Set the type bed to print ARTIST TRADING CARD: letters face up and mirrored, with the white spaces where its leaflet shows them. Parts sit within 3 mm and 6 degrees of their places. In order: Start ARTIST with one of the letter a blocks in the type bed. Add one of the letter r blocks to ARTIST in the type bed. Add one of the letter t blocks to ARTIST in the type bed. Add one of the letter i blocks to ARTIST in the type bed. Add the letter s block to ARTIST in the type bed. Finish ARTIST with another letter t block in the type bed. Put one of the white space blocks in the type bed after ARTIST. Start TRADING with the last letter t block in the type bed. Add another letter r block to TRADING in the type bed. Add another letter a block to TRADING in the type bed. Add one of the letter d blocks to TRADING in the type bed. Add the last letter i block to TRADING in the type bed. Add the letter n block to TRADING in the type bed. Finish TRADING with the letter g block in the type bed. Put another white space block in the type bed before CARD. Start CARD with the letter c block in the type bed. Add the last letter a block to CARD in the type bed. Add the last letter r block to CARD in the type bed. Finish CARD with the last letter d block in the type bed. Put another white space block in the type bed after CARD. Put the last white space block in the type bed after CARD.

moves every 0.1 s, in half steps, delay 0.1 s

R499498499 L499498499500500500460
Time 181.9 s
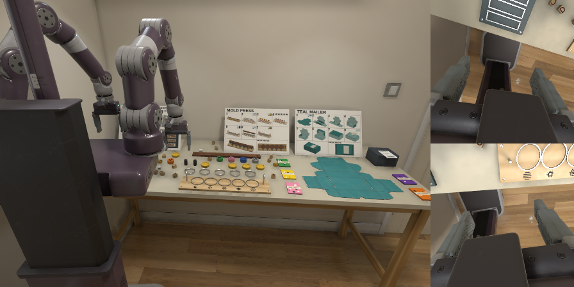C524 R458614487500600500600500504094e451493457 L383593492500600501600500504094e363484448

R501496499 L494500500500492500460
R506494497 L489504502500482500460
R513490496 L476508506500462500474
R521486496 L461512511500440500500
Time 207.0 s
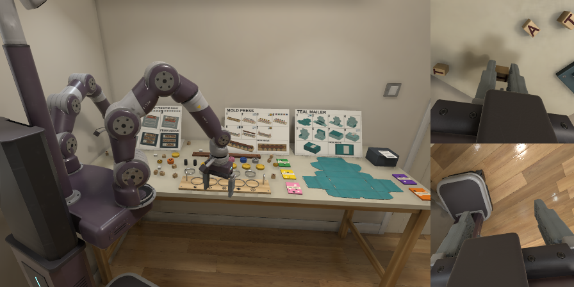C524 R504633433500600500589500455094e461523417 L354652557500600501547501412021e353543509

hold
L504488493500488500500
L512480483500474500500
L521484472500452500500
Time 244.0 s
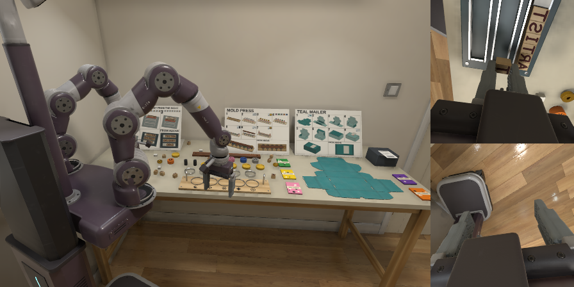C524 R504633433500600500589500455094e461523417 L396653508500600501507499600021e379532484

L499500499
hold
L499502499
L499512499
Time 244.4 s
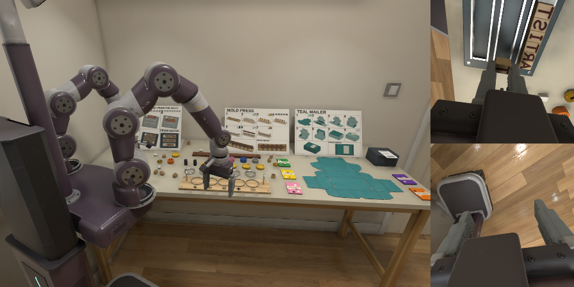C524 R504633433500600500589500455094e461523417 L397653508500600501507499600021e379533485

L499524499
L499526499
L500520500
L501514499
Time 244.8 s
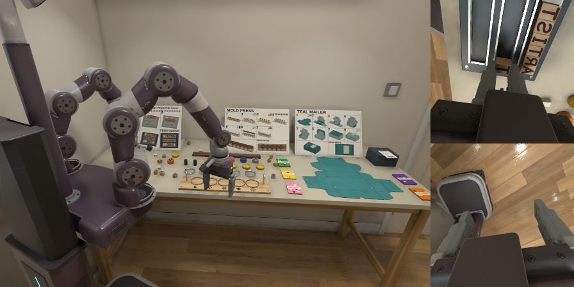C524 R504633433500600500589500455094e461523417 L397658507500600501507499600021e381536487

L504508499
hold
hold
L500500500500500497515
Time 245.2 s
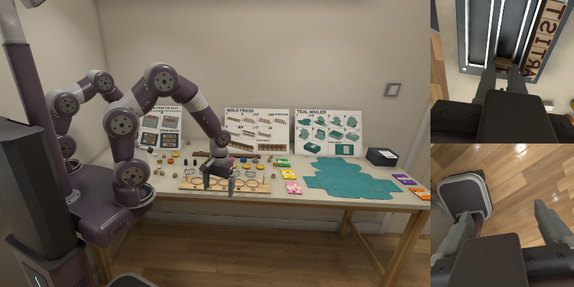C524 R504633433500600500589500455094e461523417 L397660507500600501507499600021e382537488

L500500500499500499504
L500496500
L499478499
R499498496 L497462500
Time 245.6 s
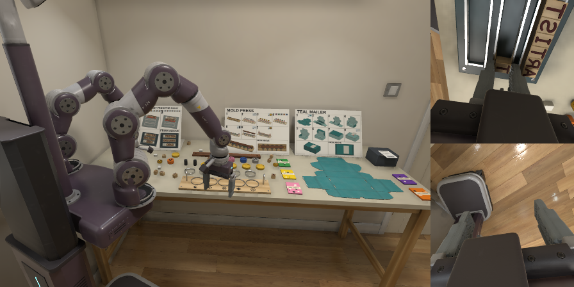C524 R504633433500600500589500455094e461523417 L398660508500600500507500600025e381536487

R505498476 L491470508501510501500
R514498451 L485486519501524501500
R521498409 L473494539501544504500
R524498371 L463494557501562507510
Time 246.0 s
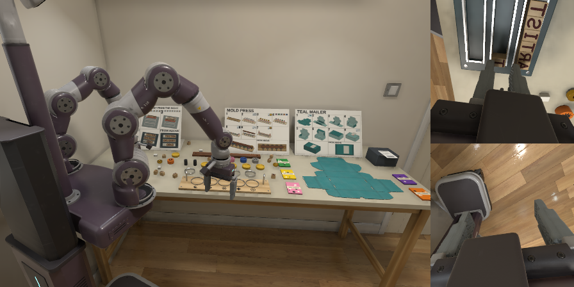C524 R507633425499600500589501455094e462523412 L395654511499600501521499598025e378534488

R513498356 L460492560504568507500
R500498363 L461492555505564506500
R492498398 L470494541504548504500
R491498440 L481496526503530503500
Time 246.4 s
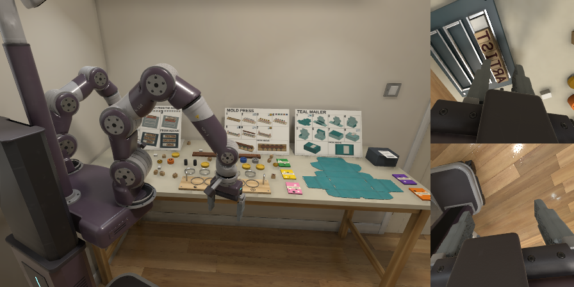C524 R508633396499600502589501455094e463523401 L387653523496600504563499577035e374534492

R495498472 L491498514
R497498491 L497500506501504501500
hold
L499498499
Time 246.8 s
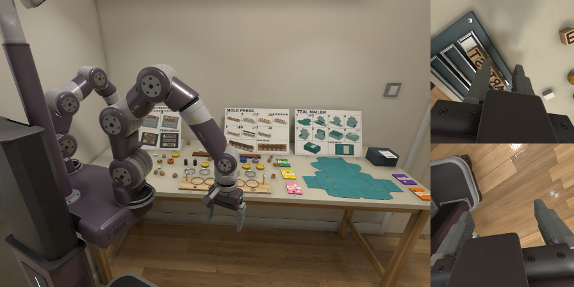C524 R507633391499600500589501455094e463523400 L386653526495600506571499571035e373535493

hold
B503497500
B508492500
B514487500
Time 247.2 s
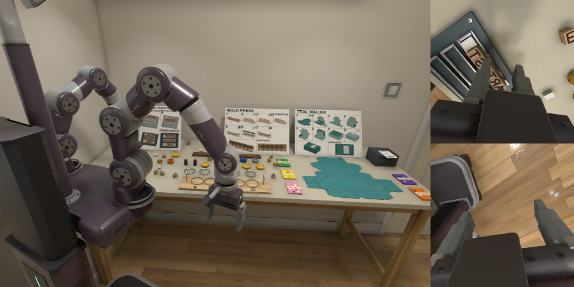C524 R508633391500600500589500455094e465523401 L387653526495600506571499571035e376534493

R504502502500500500500 B519482500
B524477500
B529473500
B534468501
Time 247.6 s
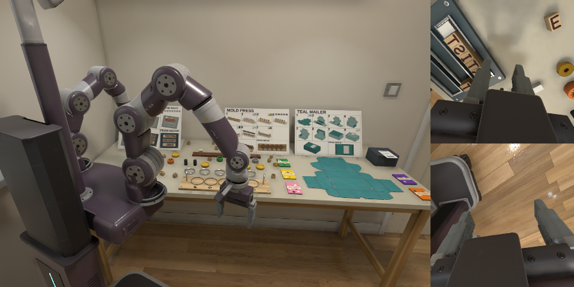C524 R520633395500600500589500455094e478523406 L399653530495600506571499571035e389534498

B538464501
B542461500
B545458500
B547456501
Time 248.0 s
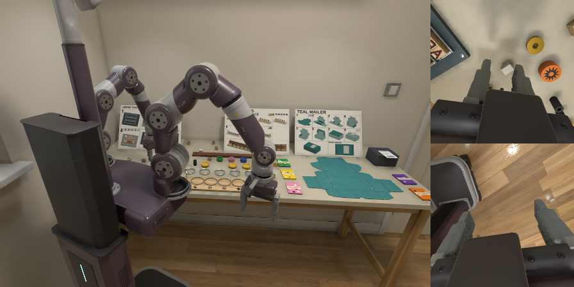C524 R543633404500600500589500455094e502523414 L421653539495600506570499571035e412534507

B549453501
B550453500
B551452500
B551452501
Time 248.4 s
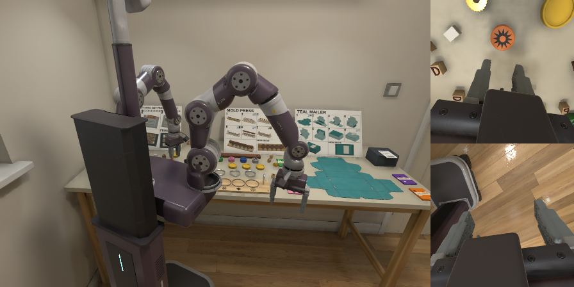C524 R571633414500600500589500455094e530523425 L449653549495600506570499571035e441534517

B550453501
B550453501
B547455501
B544459500
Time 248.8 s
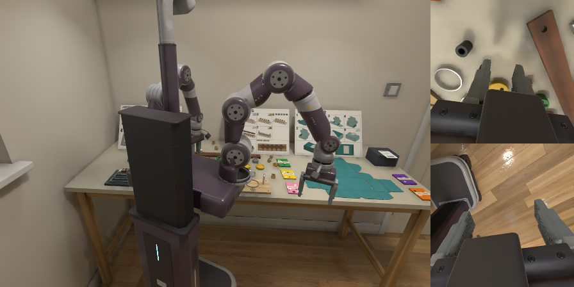C524 R600633425500600500589500455094e559523435 L478653560495600506570499571035e469534527

B541462500
B537465501
B533468501
B529473500
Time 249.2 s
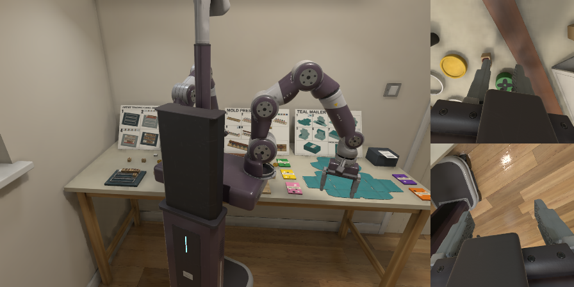C524 R623633434500600500590500455094e580523444 L500653568495600506570499571035e490534535

B524478500
B518483500
B513488500
B507493500
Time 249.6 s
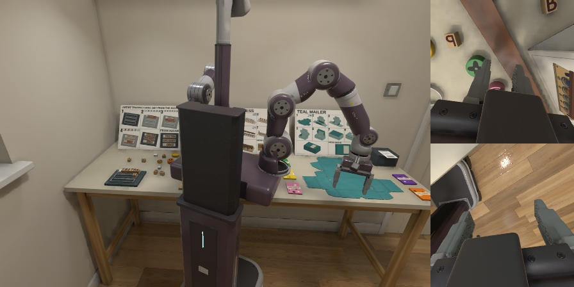C524 R636633438499600500590500455094e591523448 L513653573495600506570499571035e501534539

hold
hold
hold
hold
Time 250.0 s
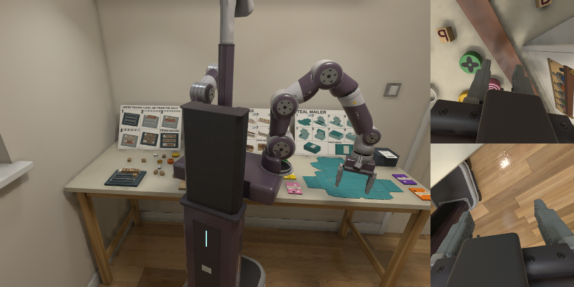C524 R637633438500600500590500455094e592523448 L514653573495600506570499571035e502534540

hold
hold
hold
L489498505500512500500
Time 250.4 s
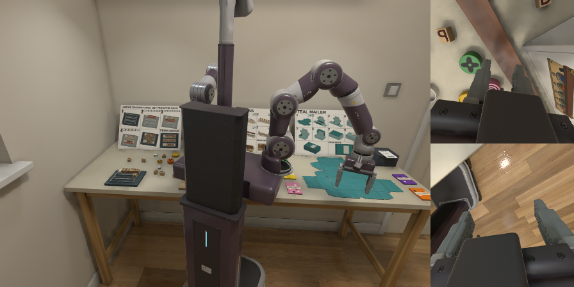C524 R637633439500600500590500455094e592523448 L514653573495600506570499571035e502534540

L477498516501526501500
L462498533503546503500
L450498549506564503500
L448496565508578503500
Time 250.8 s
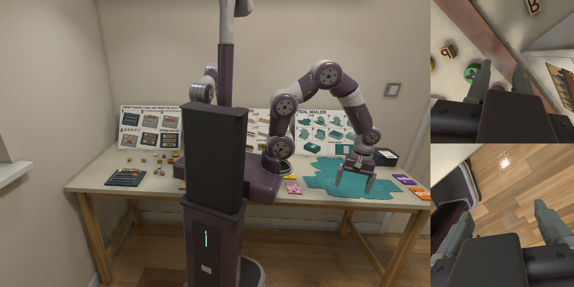C524 R637633439500600500590500455094e592523448 L508653578496600509587499550035e497535543

L455496575508586503500
L465496577508582503500
L478496570508568500500
L487496551507548499500
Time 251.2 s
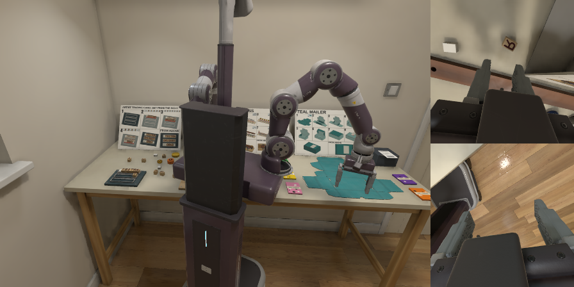C524 R637633439500600500590500455094e592523448 L500652594501599515600500491035e491537550

L493498528506528500500
L498498513503514500500
hold
hold
